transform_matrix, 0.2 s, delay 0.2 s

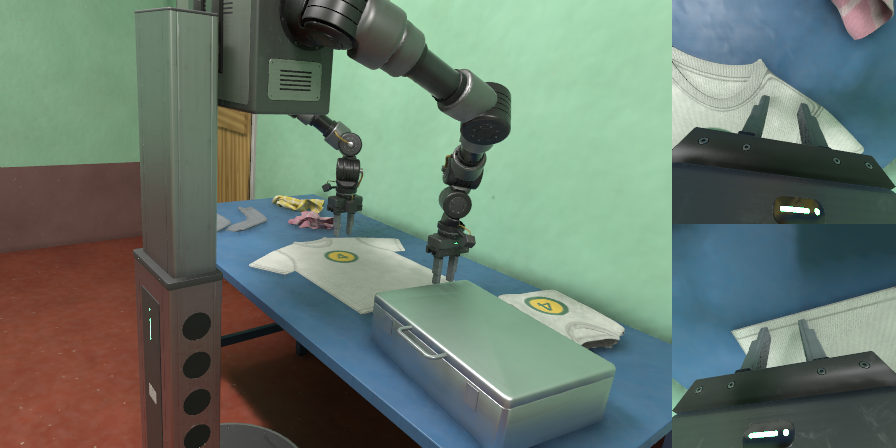R 518 -215 37, 0 0 -100, -100 9 0, 40. L 534 229 31, 0 0 -100, 100 -4 0, 40. Base. Camera -501 -994 541, 61 74 -29, 78 -61 8
right matrix: -0.086 -0.996 -0.004 0.518 -0.996 0.086 0.002 -0.215 -0.001 0.004 -1.000 0.037; gripper: 0.040
left matrix: 0.038 0.999 0.002 0.534 0.999 -0.038 0.004 0.229 0.004 0.002 -1.000 0.031; gripper: 0.040
base: 0.000 0.000 0.000

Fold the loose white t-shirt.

right matrix: -0.045 -0.999 -0.004 0.518 -0.999 0.045 0.002 -0.215 -0.001 0.004 -1.000 0.029
left matrix: 0.038 0.999 0.004 0.534 0.999 -0.038 0.004 0.229 0.004 0.004 -1.000 0.028
